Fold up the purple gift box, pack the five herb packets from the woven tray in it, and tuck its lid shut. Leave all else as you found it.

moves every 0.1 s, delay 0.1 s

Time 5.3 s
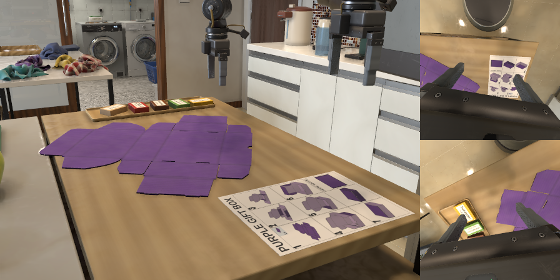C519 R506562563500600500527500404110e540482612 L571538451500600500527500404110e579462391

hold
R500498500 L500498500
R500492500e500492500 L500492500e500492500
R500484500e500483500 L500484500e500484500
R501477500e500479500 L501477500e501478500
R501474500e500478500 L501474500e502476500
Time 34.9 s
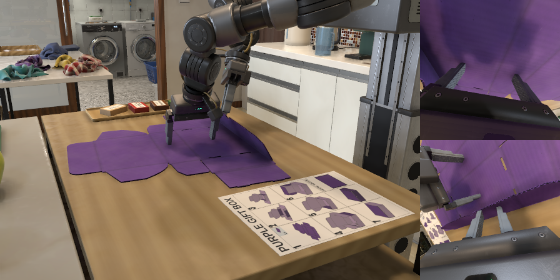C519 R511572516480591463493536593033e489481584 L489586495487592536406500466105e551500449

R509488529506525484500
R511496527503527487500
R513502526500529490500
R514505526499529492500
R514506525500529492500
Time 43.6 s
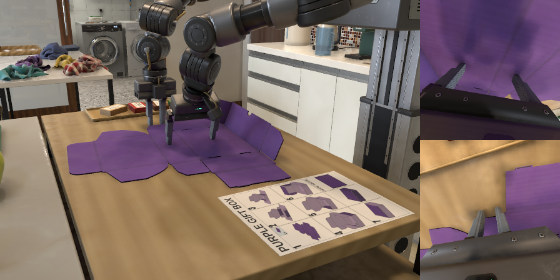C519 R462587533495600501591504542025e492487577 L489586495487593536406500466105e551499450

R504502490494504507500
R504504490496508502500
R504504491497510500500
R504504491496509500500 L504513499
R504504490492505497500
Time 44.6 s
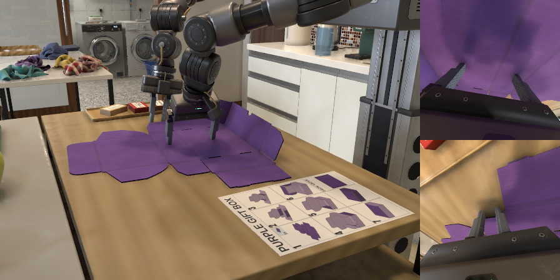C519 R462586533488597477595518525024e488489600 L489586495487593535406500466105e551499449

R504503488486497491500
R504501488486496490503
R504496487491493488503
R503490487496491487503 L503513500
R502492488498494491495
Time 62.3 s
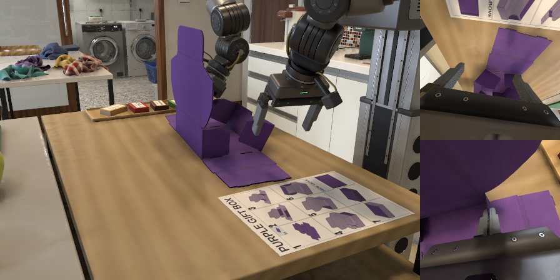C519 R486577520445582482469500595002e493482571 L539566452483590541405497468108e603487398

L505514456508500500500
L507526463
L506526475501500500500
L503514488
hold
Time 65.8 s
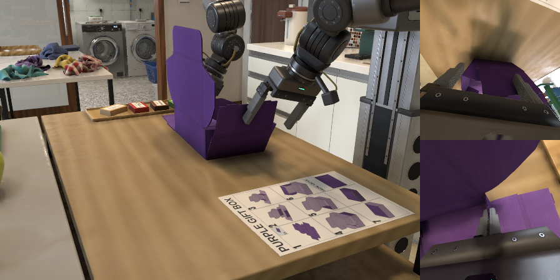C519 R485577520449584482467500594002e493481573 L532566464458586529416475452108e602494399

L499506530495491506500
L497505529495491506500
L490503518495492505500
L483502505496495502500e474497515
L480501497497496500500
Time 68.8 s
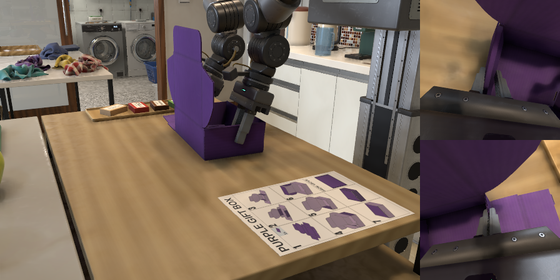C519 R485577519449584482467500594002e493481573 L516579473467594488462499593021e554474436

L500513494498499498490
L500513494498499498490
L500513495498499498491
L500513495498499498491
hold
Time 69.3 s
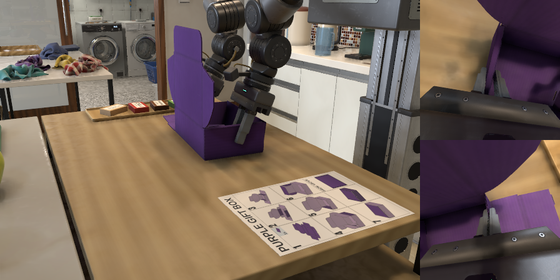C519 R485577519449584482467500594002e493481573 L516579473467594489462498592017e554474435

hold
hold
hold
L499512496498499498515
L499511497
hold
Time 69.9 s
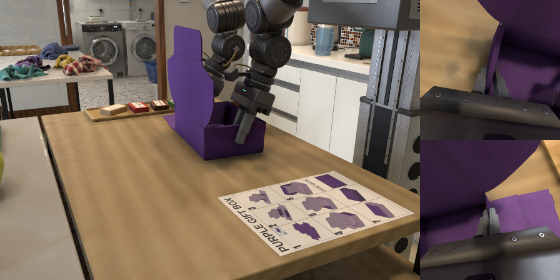C519 R485577519449584482467500594002e493481573 L516579473467594489462498592017e554474435

L498503498499500499487
L500500498499500500500
hold
hold
L500501497500500499480
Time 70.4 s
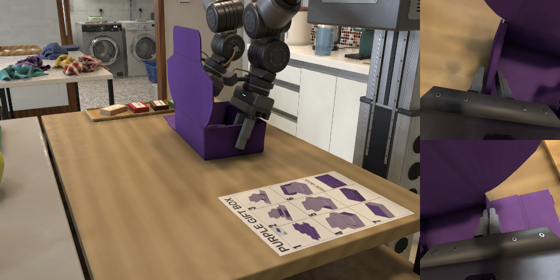C519 R485577519449584482466500594002e493480573 L516581472468594487462499592020e554476436

hold
L499502500499499499500
hold
hold
L499506500500499500504
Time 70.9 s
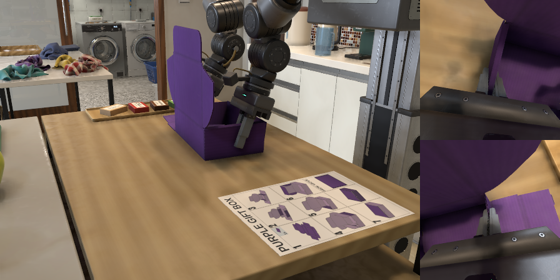C519 R485577519449584482467500594002e493480573 L516581471468594487462500593009e554476436

L499510499
L499514499
L499517500
L499521500e501519499
L499524500e503525498
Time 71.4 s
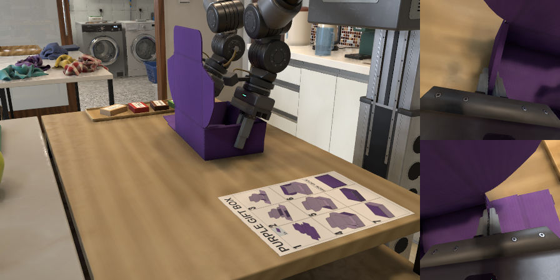C519 R485577519449584482467500594002e493481573 L516581471468594487462500593009e554476436

hold
hold
hold
R500505500501499497525 L499516499501499499490
hold
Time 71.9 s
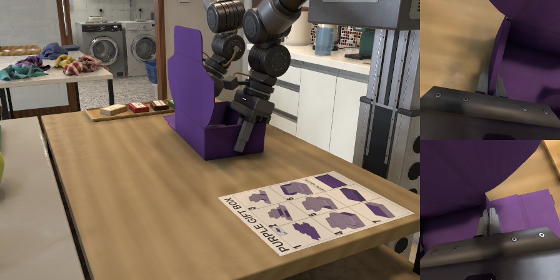C519 R485577519449584482467500594002e493481573 L516584471468594486462500593009e555480435

R500504499501500497500
R499498499
R509482504499499495500
R518467510497497490473e491468524
R516469518495496487500e488472544
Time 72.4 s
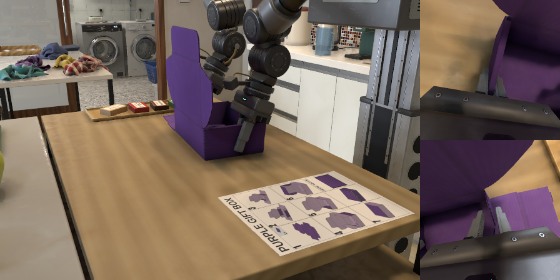C519 R488574520453586481466502594027e492478575 L516584471468594487462500593009e555480435

R508481525494496485500e487486562
R495496531493496484500e491499578
R485506534492496483500 L500516499
R482510535491496482500 L501513496502499499500
R481509535491496483500 L503511493504499500500
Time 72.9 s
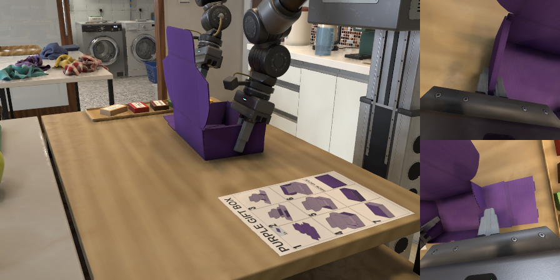C519 R490565535478592468462522590000e487472608 L516584471468594487462500593009e555480435

R483510535492496483500 L505508489505499500500
R485512534493496484500 L506506486504499500500
R485521533494496485500 L506503486504499500500
R486529531496495486500 L506500488504499500500
R491534520498496490500e502517499
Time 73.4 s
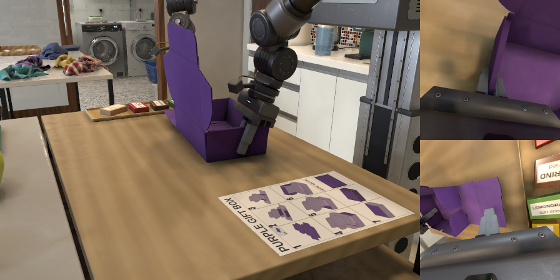C519 R481574556512588454467547582000e493482638 L518584467465593493462492592009e562480425

R498532505e498516489 L500500498
R504522493500500499500 L500500500501500500500
R507508485 L501501500
R508502481 L501503500498500499500
R509500482 L501505500496500498500
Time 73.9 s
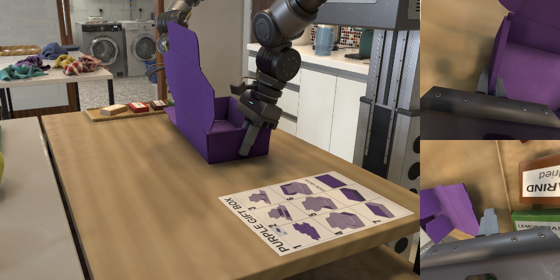C519 R481585556519586454468550580000e492487633 L518583466465594495462491592009e563480424

R505492488 L500507500495500497500
R503482490 L499508502496500496500
R504477487 L499509502498500498500
R506476483 L499509502
R507477479
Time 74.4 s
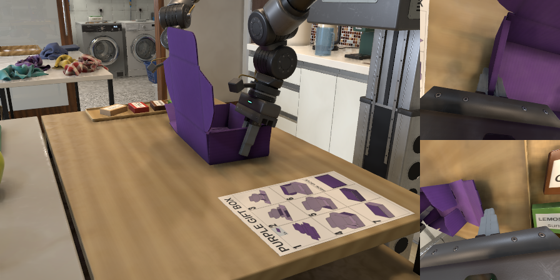C519 R484578550518587454468550581000e491484631 L518584465468594486462501592009e558479430

R507478476
R508482475
R509485472e495491481
R510489470501500501500e495491476
R511494469502500502500
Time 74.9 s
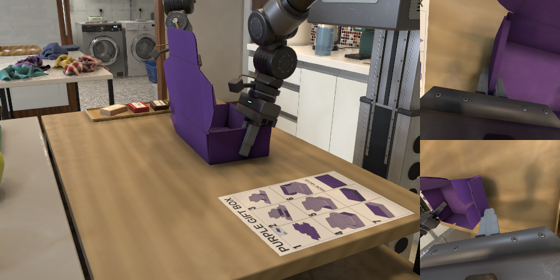C519 R488567538518587454468550581000e489479624 L518584465468594486462501592009e558479430

R510498470503501504500
R509501471504502506500
R508501471507503509500
R508500471509503511540
R507499476511503512540
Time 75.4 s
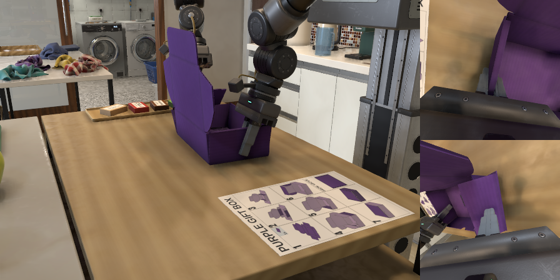C519 R494566523508591460466540585000e487476607 L518584465468594486462501592009e558479430

R506500482512502513540
R503502489513501513540e510484446
R501504493513501513540e512486448
R501508495511501514540e514495453
R501512495509501514535e516501455
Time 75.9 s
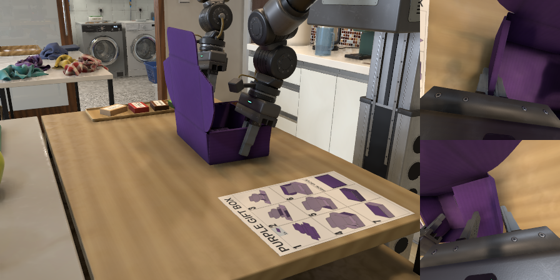C519 R497566514482597482463510592061e492469574 L518584465468594486462501592009e558479430

R500512498506501509500
hold
hold
hold
hold
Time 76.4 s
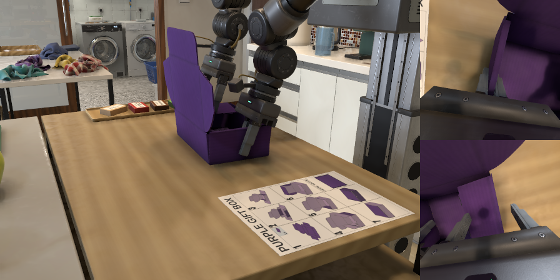C519 R498569514471595488463500593089e495470567 L518584465468594486462501592009e558480430

hold
R499511498500499501478
R500519497499499502460
R499522499499499502460
R497521502500499502460
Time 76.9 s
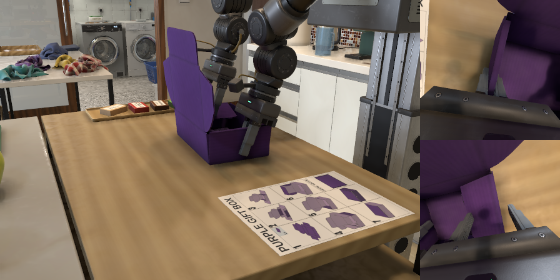C519 R498572513470595487462500593070e495473566 L518584465468594486462501592009e558480430

R496518505500500501461
R497515506
R499515504
R499515504501499499490
R499516505501499499490
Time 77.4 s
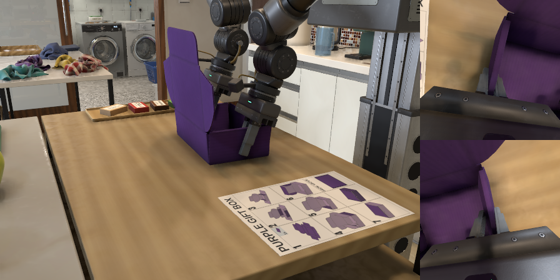C519 R497578516467594486462501593021e494478568 L518584465468594486462501592009e558480430

R499516505501500499490
R499516504502500499491
R499516503503499499491
R500516503503499499492
R500516503503500499492
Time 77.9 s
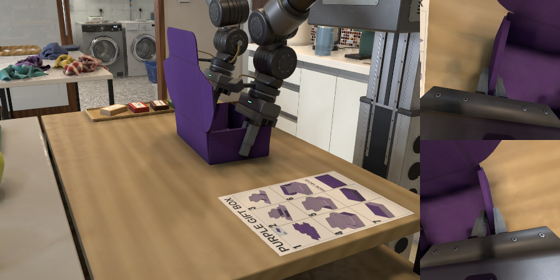C519 R497578516468593485462502593017e494478570 L518584465468594486462501592009e558480430

hold
hold
hold
hold
hold
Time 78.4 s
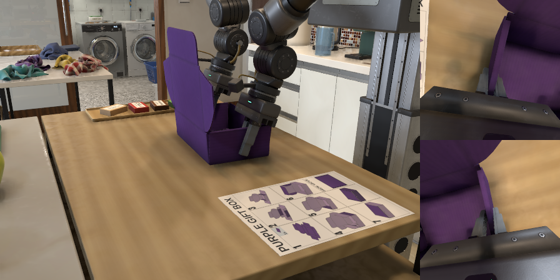C519 R497578516467593485462502593015e494478570 L518584465468594486462501592009e558480430

R500514501503499498515
R501513500
R500514501502499499503
R497509501
R497502501501500500500
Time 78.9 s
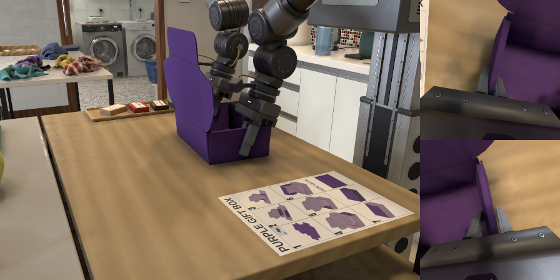C519 R497582517469594486461501592029e494480569 L518584465468594486462501592009e558480430

hold
hold
R498501501501500500491
R498501501501500500491
R499501499501500500494
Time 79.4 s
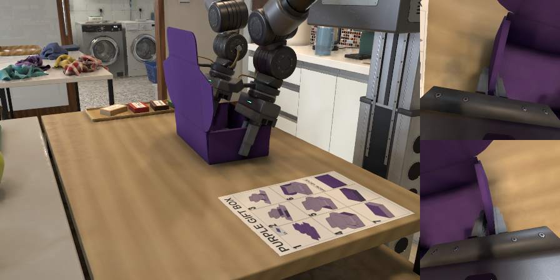C519 R497582517469594487462500592013e494480569 L518584465468594486462500592009e558480430

R499501499501500500494
hold
hold
R499505498
R499508498500500500504
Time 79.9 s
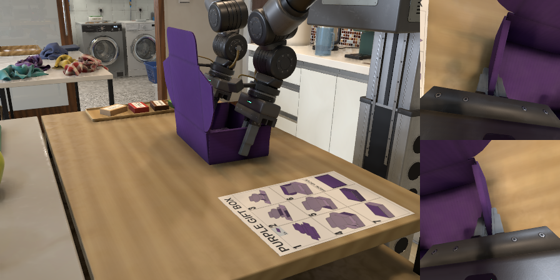C519 R497582517468594487462499592009e494480569 L518584465468594486462501592009e558480430

R499512498
R499516498
R499520498
R499522498
R499520498
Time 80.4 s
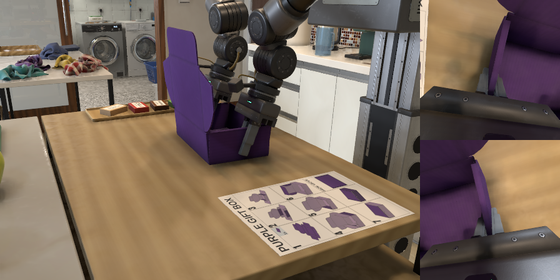C519 R496583517467594487462499592009e494481569 L518584465468594486462501592009e558480430

R499518499
hold
hold
R499512498500500499521
R499509498
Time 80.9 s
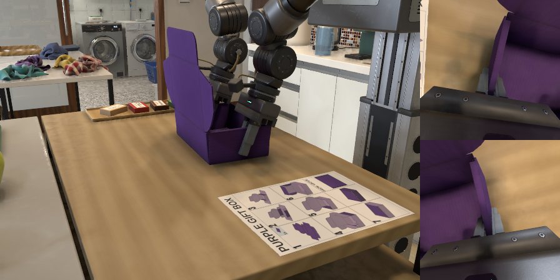C519 R496584517467594487462499593009e494482569 L518584465468594486462501592009e558480430

R499505498 L500510501
R498491499499500499500e497490504
R502474500496500497500e493478513 L501511500
R504457501493500495479e489467526 L501512500e500508500
R501453507490499492500e486466543
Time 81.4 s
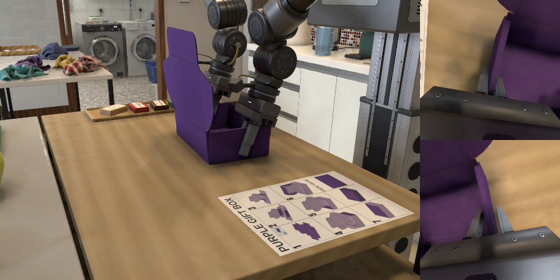C519 R498577517471594484462504592031e493479571 L518584465468594486462500592009e558480430

R494457512488499489500
R480469519485498486500
R468479525483497484500
R464484526482497483500
R464484522482496483500
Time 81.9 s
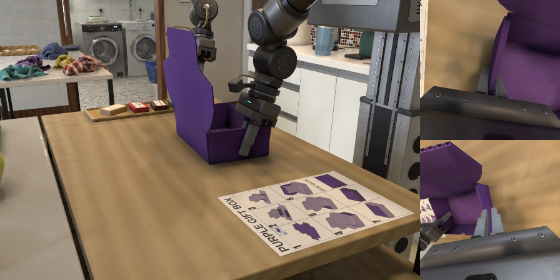C519 R487558528497590456465540584009e487471615 L518584465468594486462501592009e558480430

R462487512483495484500
R459492501486494485500
R457497488490493485500
R459499478492493486500
R477499472495495491500
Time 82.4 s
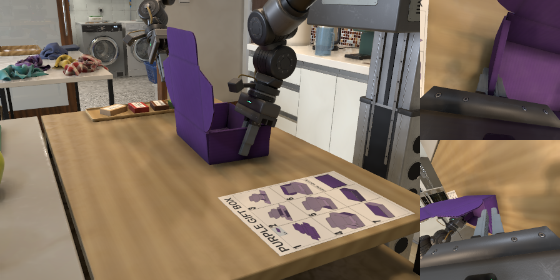C519 R468554529524575438471566569009e488477622 L518584465468594486462501592009e558480430

R496500471498497495500
R510501476499499498500
R516502483499501500500
R519502495499502501500e502498515
R521501505499503502500e502498526
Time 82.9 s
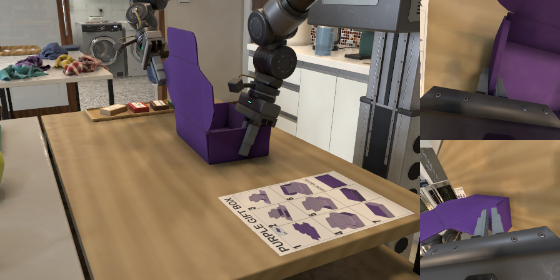C519 R470553517531570436473571565009e487480609 L518584465468594486462500592009e558480430

R525502508499504503500
R529504506499505504500
R531505500498506505500
R531506492497506506500 L501512500501499499500
R527506480497508508500
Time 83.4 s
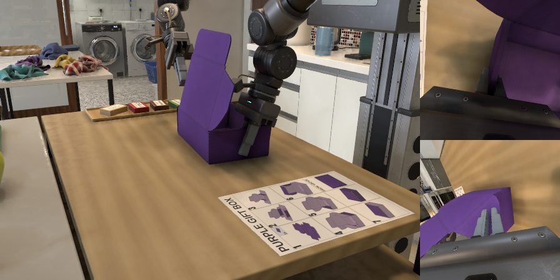C519 R485554520518570431473571566009e489482623 L518584466468594487463500593009e558480429

R520504470497509509500
R507501466496509508500
R495500466496508507500
R485500470497507507500
R481499473498506506500e498502478
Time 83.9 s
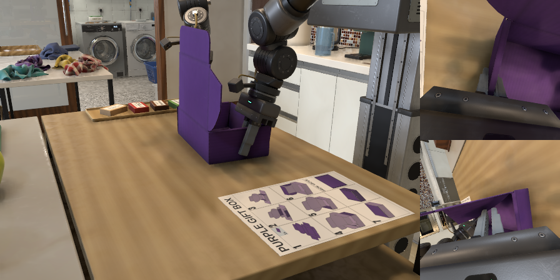C519 R490555506495567426473571565009e489488618 L518584466467594487462500593009e558480429

R480500478498505505500e499502480
R481501482498504504500e500503486
R488502490
hold
R496502498
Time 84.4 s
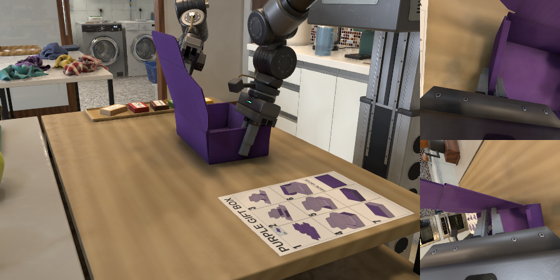C519 R482554497486564424473571565009e488489609 L518584466468594486461500592009e558480430

hold
hold
R507501505504500501491 L500509500501500499522
R518500514507499501500 L500506500
R529499523510498501500 L500503500
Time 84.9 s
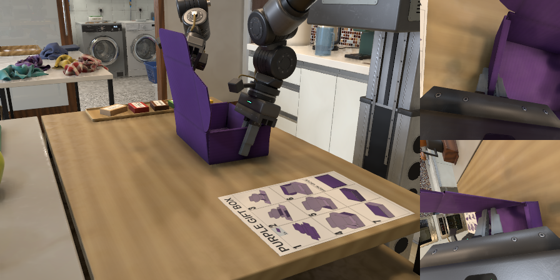C519 R485554499486566427472568567000e488488609 L519584466468594487461500592017e558480430

R534499532512498502540e497478505 L500491501
R528502542513497503540e498477509 L506471503
R517505548513497503540 L512454505
R506508552513497503540 L513450503501497499500
R498510554513498502540 L512455500504494498540
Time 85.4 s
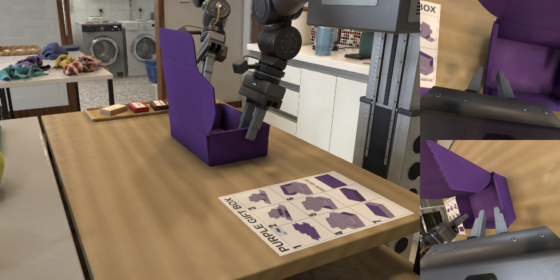C519 R497555519485580442466551579026e487479614 L521571467468594487461499592031e559472428

R496510553513498502540 L510468493509486495540
R497510553513497503540e505487524 L510479486515478493540e525484475
R498508550512497503537e505487523 L508486483518474492539
R499508549513497503500 L506488483518473492500
R499509549513498502500 L505490485518474493500
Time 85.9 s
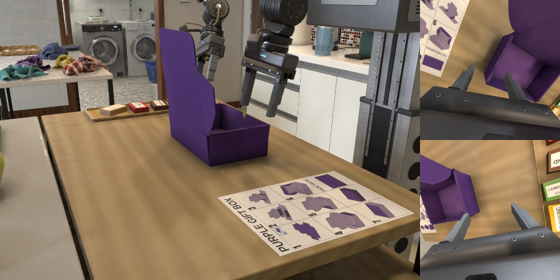C519 R496560547482590460460531586098e490472628 L526557461481598501431486571074e570460418

R497509551512498502500 L504491485518474493500
R496509551512497503500 L505491485518474492500
R495509551512497503500e507496520 L506490485518474492500
R495509551512498503500e508496520 L507490485517474493500
R496508548512498503500e508499519 L506490485518474493500
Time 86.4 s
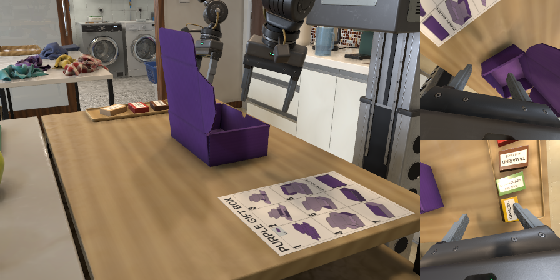C519 R494564575479596480455509589099e494470640 L529551453488596527404481523077e586464405

R498505529e505498511 L504490485518474493500
R499502510e501499503 L503489485518474492500
R499501501501500500500e499501498 L503489484518474492500
L503490484516476493500
L502494490510486496500
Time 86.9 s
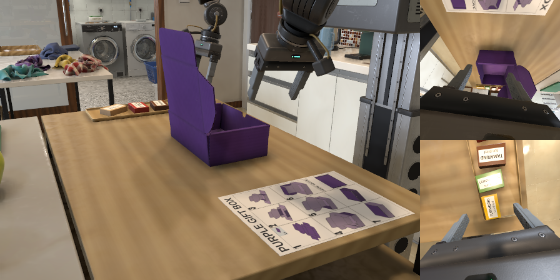C519 R493566585477597488453500588099e496469646 L532545445481585550405497470077e602469397

R501499501
hold
R499501501
L500501501500500500500
hold
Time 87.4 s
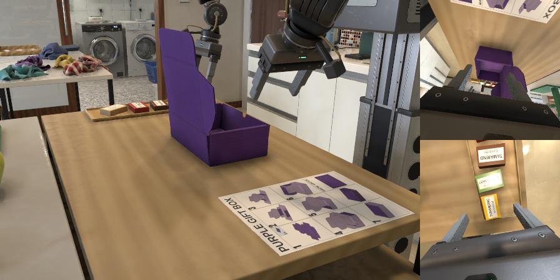C519 R492566585477597488453500588099e496469646 L532544443479582553408501462077e607471395

R502499499 L501500499
R502498500
hold
hold
hold
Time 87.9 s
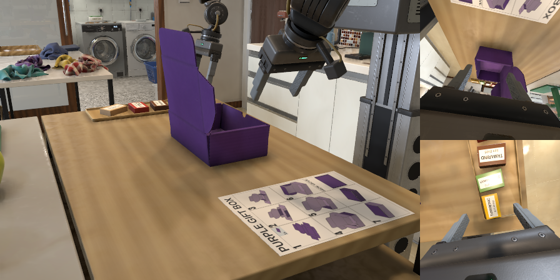C519 R493566585477597488453500588099e496469646 L532544443479582553408501462077e607471395

hold
R501513500500500500469
R501527500
R499532500
R499530500
R499526500
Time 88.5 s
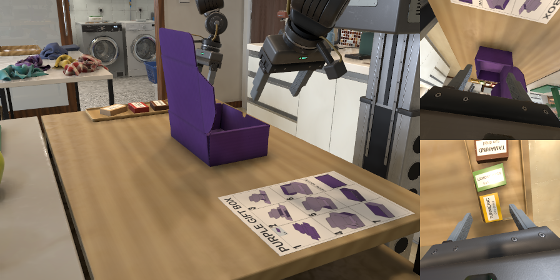C519 R493575585477597488453500588075e496476645 L532544443479582553408501462077e607471395

R498520499
R498511499
hold
hold
R501499500500500500474
